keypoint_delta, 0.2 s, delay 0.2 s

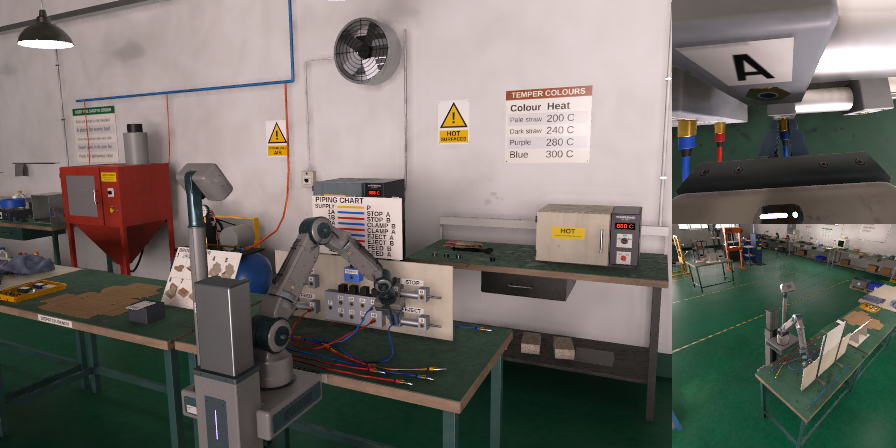R 211 736 2136, 23 87 43, 88 1 -48, 14. Base. Camera 1625, 0 16 99, 100 3 0

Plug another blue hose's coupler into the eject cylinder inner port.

R504500509514498496491498509 B500500500
